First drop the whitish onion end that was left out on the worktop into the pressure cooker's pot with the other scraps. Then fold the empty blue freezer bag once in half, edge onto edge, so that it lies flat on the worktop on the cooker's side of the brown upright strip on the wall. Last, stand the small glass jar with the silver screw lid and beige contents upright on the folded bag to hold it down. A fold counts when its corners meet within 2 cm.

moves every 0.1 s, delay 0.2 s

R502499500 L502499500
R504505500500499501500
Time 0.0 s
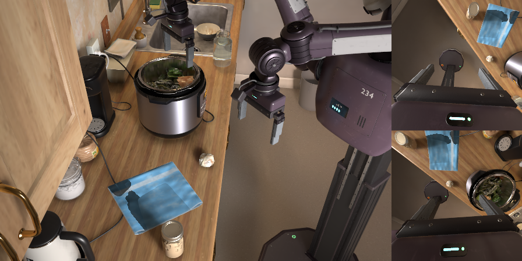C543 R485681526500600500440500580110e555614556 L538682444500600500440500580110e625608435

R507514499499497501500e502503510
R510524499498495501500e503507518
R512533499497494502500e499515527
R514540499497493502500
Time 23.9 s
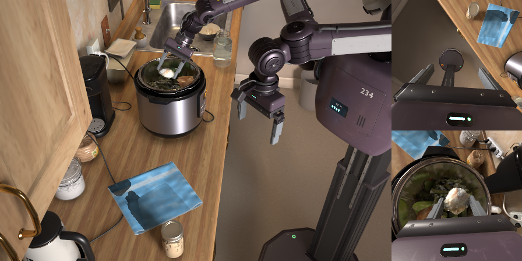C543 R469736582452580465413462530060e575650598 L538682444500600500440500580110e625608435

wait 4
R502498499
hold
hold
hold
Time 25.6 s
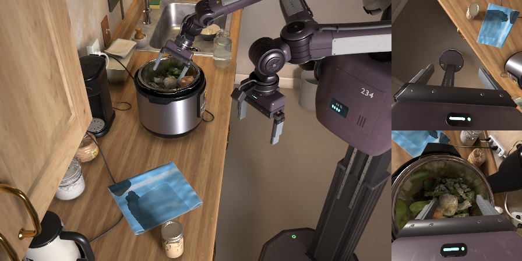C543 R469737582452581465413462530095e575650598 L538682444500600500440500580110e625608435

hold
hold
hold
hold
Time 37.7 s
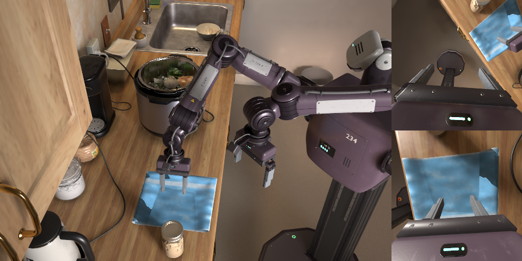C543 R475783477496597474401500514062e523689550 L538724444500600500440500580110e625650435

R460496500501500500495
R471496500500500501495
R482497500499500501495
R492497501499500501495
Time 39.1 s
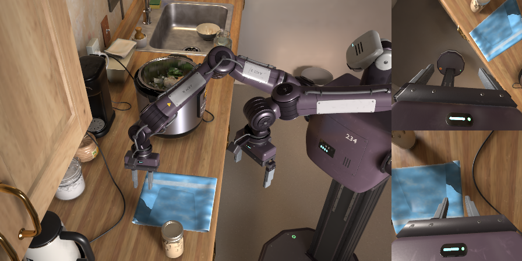C543 R452781478497597474401500514040e519691536 L538724444500600500440500580110e625649435

hold
L501500500500499500500
L500502501500497501500
L498504502501496501500
L497506503501494501500
L495508504501492502500
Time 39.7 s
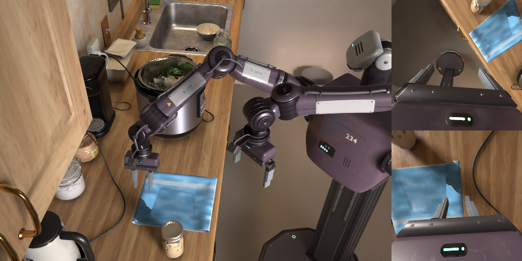C543 R452781478497597474401500514040e519691536 L537725444500600500437499578110e624650435

L494509505502490502500
L493511506502488502500
L492513507503486503500e490506495
L491514509503484503500
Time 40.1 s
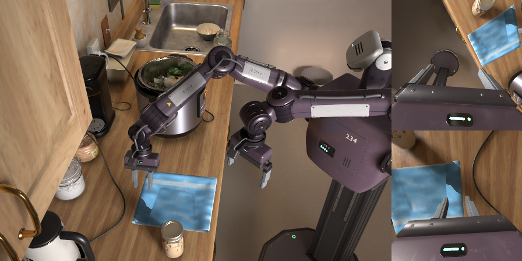C543 R452781478497597474401500514040e519691536 L533729447497600502426496567110e621652432

R502498501 L491514509504483503500
L490516511505481503500
L488517512505479503500e485511492
L488518513506478503500e485511493
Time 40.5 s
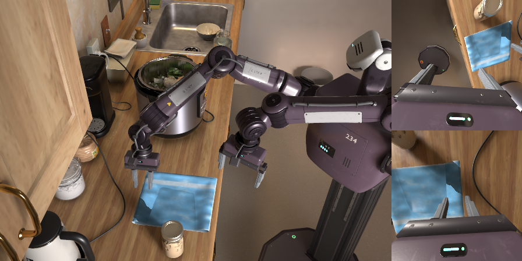C543 R452781478497597474401500514040e519691536 L529736451492599507411489545110e617655429

L488518515507476503500e485513491
L488518516508474503500e484514490
L488518517509473503500e484516489
L487518517511471502500e484517489
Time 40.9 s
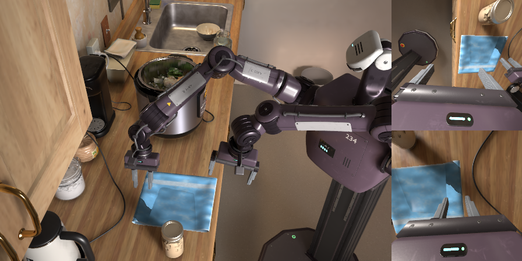C543 R452781478497597474401500514040e519691536 L522745458484598513402483508110e611660425

L487518518512470501500e483518490
L488517519513469501500e483519490
L489517519514467500500e484521489
R502499500 L489515520515466499500e484523490
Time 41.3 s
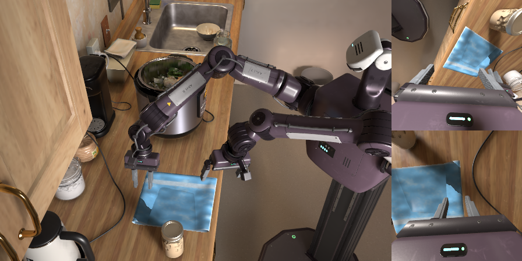C543 R452781478497597474401500514040e519690536 L516753466475595520409485461110e604667420

L489514520517466499500e485523490
L489513519518466498500e486524490
L489512518519465497500e486525491
L490511517520464496500e486526492
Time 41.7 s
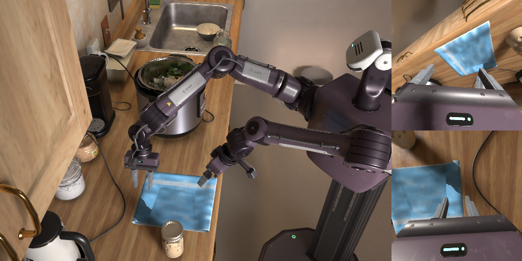C543 R452781478497597474401500514040e519691536 L510760475465589528442503419110e598676416

L491510517521463496500e487527492
L491509516522464495500e488528493
L492508513522464494500e490528494
L492506511523464494500e491527495
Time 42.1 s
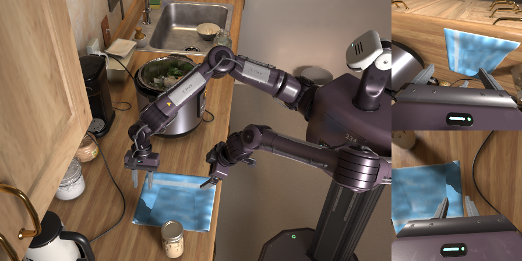C543 R452781478497597474401500514040e519690536 L505765482454583533494534406110e593687412

L492506510524465494500e492528495
L493506508525465493500e492529496
L494505506525466493500e493528497
L494505505524466493500e495527498
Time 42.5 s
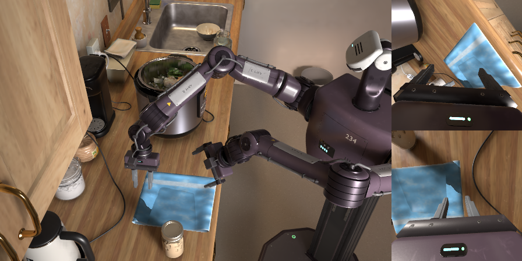C543 R452781478497597474401500514040e519691536 L501768487444576534545562436110e590699409

L495505503524467492500e495528500
L496505501524468493500e497527499
L496505499524469493500e499524499
L497505498524470494500
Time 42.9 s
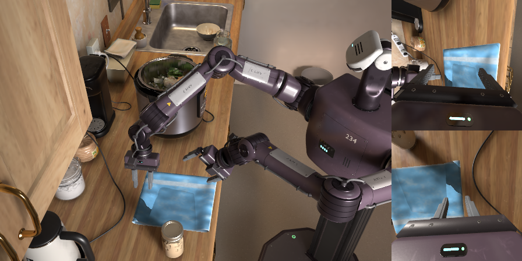C543 R452781478497597474401500514040e519691536 L498771488436571531572569492110e588711408

L498505497522471494500
L499505496521473494500
L499505495521474495500e501521502
L499506494520475495500e501518501
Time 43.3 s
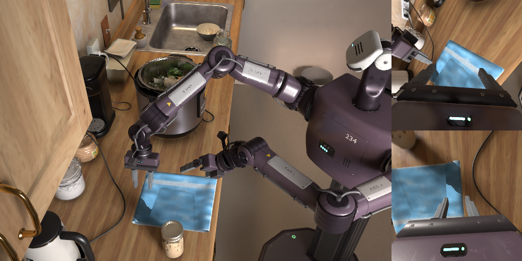C543 R452781478497597474401500514040e519691536 L496773487431568525570554546110e588722408

L500505493518477496500e501517502
L501505493516479496500e501517502
L501505493515480497500e501515503
L501505494514482497500e501514503
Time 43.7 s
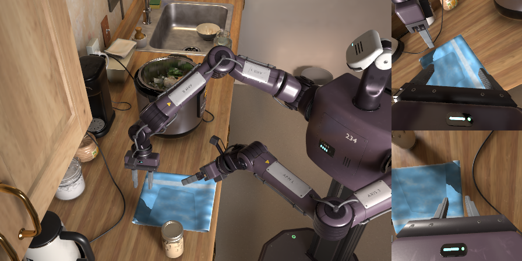C543 R452781478497597474401500514040e519691536 L495776484428567519550531581110e589729408

L502504495513484497500e502514502
L502504494511485498500e502512502
L502504494509487499500e501508502
L502503496508490499500e501507502
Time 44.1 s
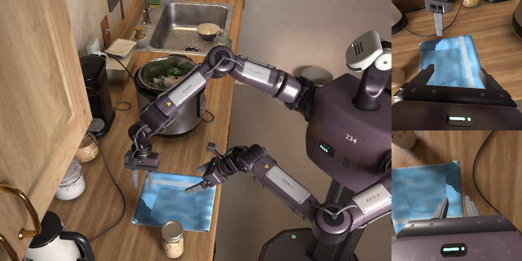C543 R452781478497597474401500514040e519690536 L495779482427567513528512595110e590735409

L502502497507492499500e501506502
L502501497505494499500
L502501498503496499500
L502500499501498500500
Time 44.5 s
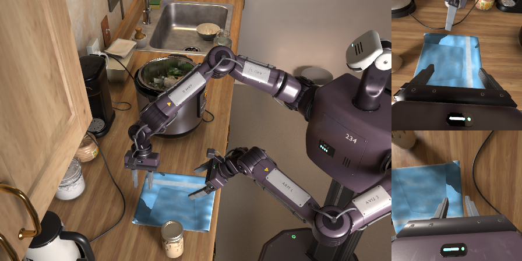C543 R452781478497597474401500514040e519691536 L496780480426567510515501599110e591738409

hold
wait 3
L502498499
L503498499
hold
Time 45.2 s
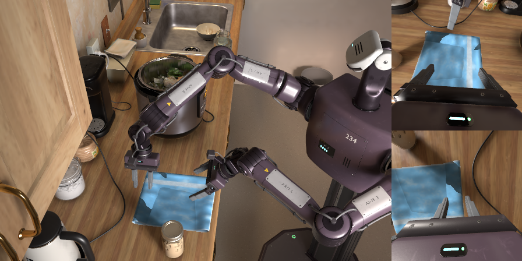C543 R452781478497597474401500514040e519691536 L496780480426567510513500599110e591739409

hold
R500508501500500500496 L494505501
R498517502500501500490 L485512503
R496522502 L479519504
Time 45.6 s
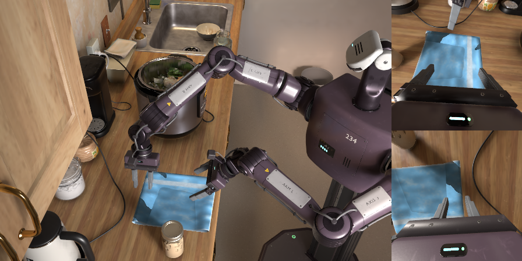C543 R452781478497597474401500514040e519691536 L496780480426567510513500599110e590739409

R496522502 L477521504
R499518501 L483519503
R501514500 L491516502
R502511500e498506492 L498515500
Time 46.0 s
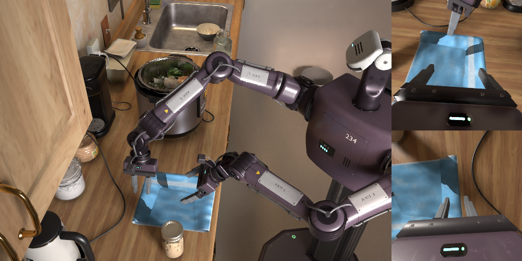C543 R450791479497597475401501515030e517697534 L486789481427567509513500599110e588740416

R502509500e499503491 L501513500e499501504
R502505500 L502507500
hold
hold
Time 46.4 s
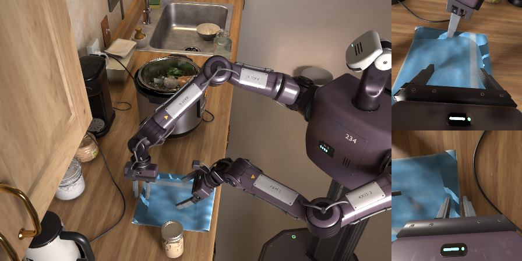C543 R450796479497597475401500515030e517697533 L484795482426567510513500599110e588740418

R501500500500500500494
hold
hold
hold
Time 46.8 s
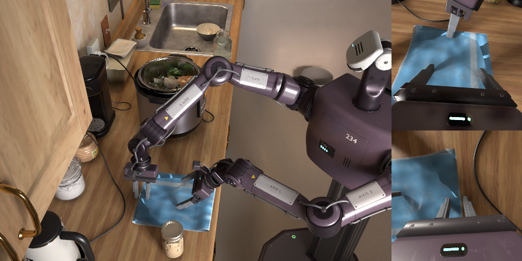C543 R450796479497597474401501515030e517697533 L484795482426566510513500599110e588740418

hold
hold
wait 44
R501500501501500501494
hold
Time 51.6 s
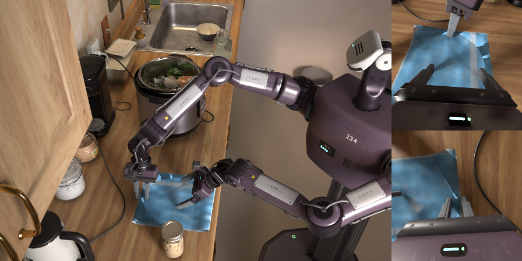C543 R450796479497597474401501515024e517698533 L484795482426566510513500599110e588740418

R502500500
hold
hold
R501500500500500500497
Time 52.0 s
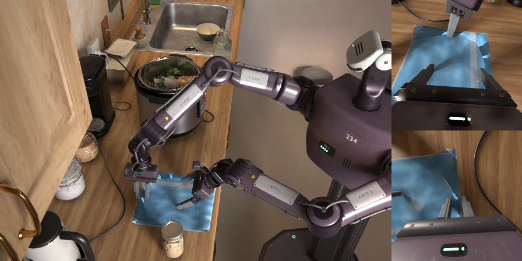C543 R450796479496597475401500515019e517697533 L484795482426566510513500599110e588740418

hold
hold
R500500501500500500496
hold
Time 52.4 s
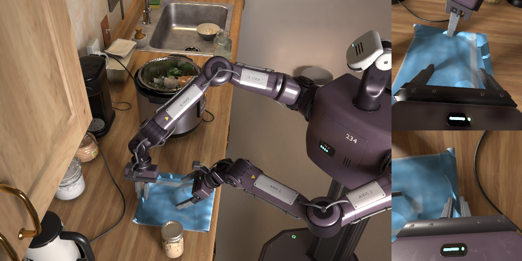C543 R450796479497597475401500515016e517697532 L484795482426566510513500599110e588740418

R501500500
R501500500500500501495
hold
hold
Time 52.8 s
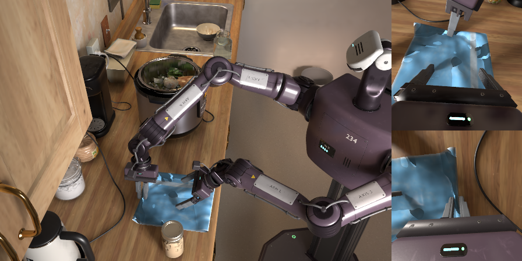C543 R451796479497597475401501514006e517697533 L484795482426566510513500599110e588740418

R500500500500500501495
hold
hold
R501500500
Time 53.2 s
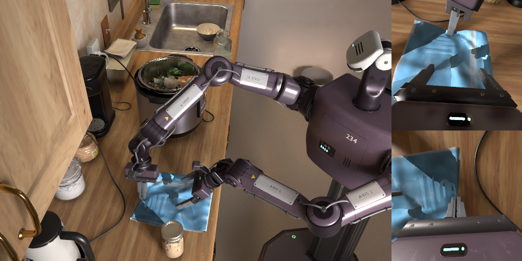C543 R451796479497597475401500514002e517697533 L484795482426566510513500599110e588740418

hold
hold
hold
R501499500
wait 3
R506490500
R511480499
R515473498
R516470498
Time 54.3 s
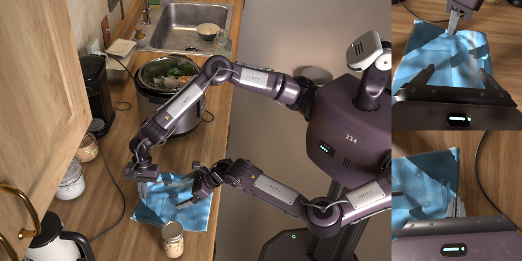C543 R452793479496597475401500515002e518694535 L484795482426566510513500599110e588740418

R516469498
R517470498
R519472498
R522474498
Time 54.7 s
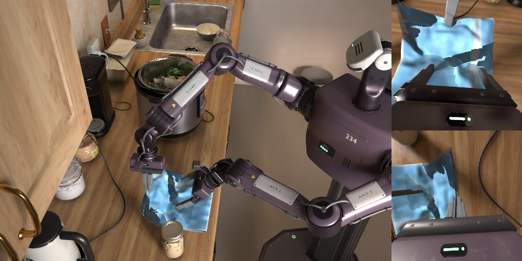C543 R458781478496597475401499515002e522686540 L484795482426566510513500599110e588740418

R525476497
R528479496
R530483496500499500500
R531486496
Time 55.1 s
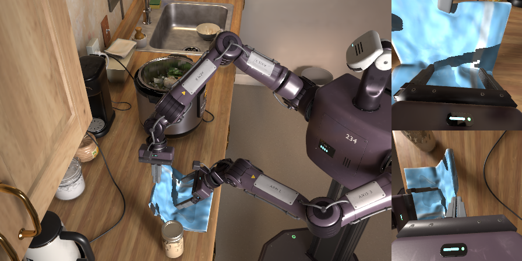C543 R468770476496597475401500515002e526680546 L484795482426566510513500599110e588740418

R532490496500499501500
R532494496501499503500 L502502499
R527497497501499505500
R520499497500500506500
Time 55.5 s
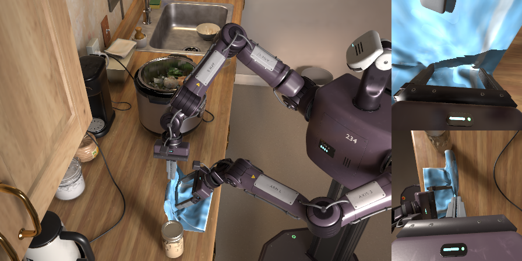C543 R481765475495597475401498513002e530678553 L484795482426566510513500599110e588740417

R514500498500500504500
R508500499501499503500
R506499499
R506499499500500502500
